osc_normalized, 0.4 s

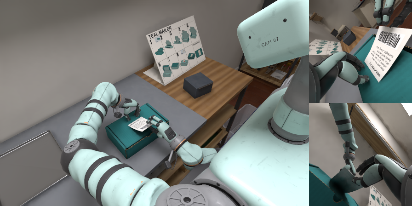R 397 -11 982, 92 0 -38, 38 1 92, 16, tips 13 24 104, 18 52 105, 4 53 105. L 517 -16 933, -2 0 -100, 7 100 -1, 24, tips 12 -21 105, 18 -57 105, 3 -58 105. Base. Camera 23 332 1575, 52 -51 -68, -70 -71 0

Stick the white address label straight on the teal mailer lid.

[0.002, 0.009, -0.002, 0.000, 0.000, 0.000, 0.60, -0.001, -0.006, -0.001, 0.000, 0.000, 0.000, 0.000, 0.000, 0.000, 0.000, 0.000, 0.000, 0.000, 0.000, 0.000, 0.43, 0.000, 0.000, 0.000, 0.000, 0.000, 0.000, 0.000, 0.000, 0.000, 0.000, 0.000, 0.000]
